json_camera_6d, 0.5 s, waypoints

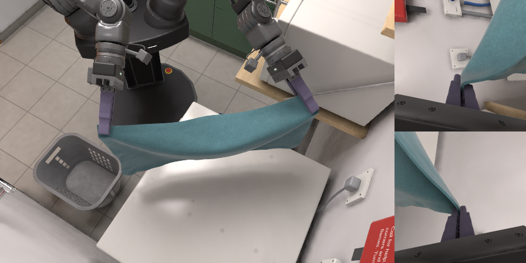R -213 -6 679, -10 99 5, 7 6 -100, 3. L 286 -61 738, 56 83 6, -7 -2 100, 3. Camera 1810, 1 -44 -90
{"right": {"position": [-0.213, -0.006, 0.679], "rotation": [0.992, 0.095, 0.080, 0.075, 0.060, -0.995], "gripper": 0.003}, "left": {"position": [0.286, -0.061, 0.738], "rotation": [-0.825, 0.563, -0.049, -0.074, -0.022, 0.997], "gripper": 0.003}}

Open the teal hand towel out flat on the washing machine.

{"right": {"position": [-0.215, 0.002, 0.690], "rotation": [0.992, 0.096, 0.080, 0.075, 0.062, -0.995], "gripper": 0.000}, "left": {"position": [0.286, -0.052, 0.747], "rotation": [-0.825, 0.563, -0.050, -0.076, -0.023, 0.997], "gripper": 0.000}}
